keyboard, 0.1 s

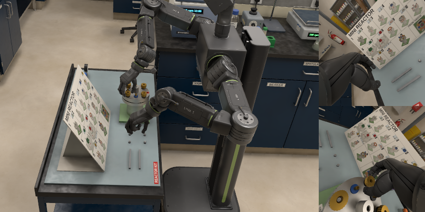R -66 979 1492, 0 100 2, -82 1 -57, 33, tips 12 16 104, 20 62 105, 5 62 105, -9 33 55, -18 33 50. L -9 940 1164, 0 100 0, 100 0 4, 33, tips 12 -17 104, 20 -62 106, 5 -62 105, -8 -34 55, -18 -33 50. Base. Camera 1146, 5 57 82, 100 -8 0

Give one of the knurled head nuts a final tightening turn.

R> d1 q7 l1 x7 thumb 0 2 0 index 0 -3 0 middle 0 -2 0 L> x1
